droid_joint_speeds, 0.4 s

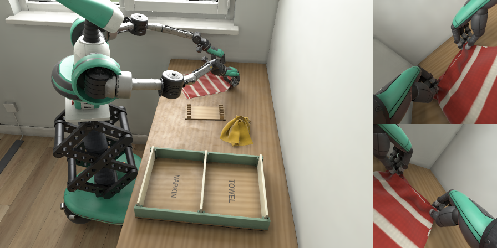R joints 86 4 -90 46 47 -38 46, 738 40 32, 23 6 -97, 93 27 24, 0, tips 21 49 121, 22 62 127, 5 52 124, -12 50 122, -28 51 109. L joints 91 36 -96 56 95 -29 -6, 736 214 32, 16 -7 -98, -90 40 -18, 0, tips 16 -50 120, 21 -58 126, 5 -46 121, -13 -49 121, -27 -51 110. Torso joints 210. Base. Camera 96 -1254 975, 22 72 -66, 96 -28 0

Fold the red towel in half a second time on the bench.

[-0.03, -0.01, 0.00, -0.02, -0.03, 0.02, 0.02, 1.00, -0.008, -0.042, 0.030, 0.002, 0.025, 0.015, -0.002, 0.016, 0.008, 0.000, 0.010, 0.000, -0.001, 0.010, 0.000, -0.04, -0.05, 0.03, -0.09, 0.04, -0.02, -0.08, 1.00, -0.007, 0.045, 0.032, 0.001, -0.028, 0.016, 0.000, -0.016, 0.008, 0.000, -0.010, 0.000, -0.001, -0.009, 0.000, 0.000, 0.000, 0.000, 0.000]
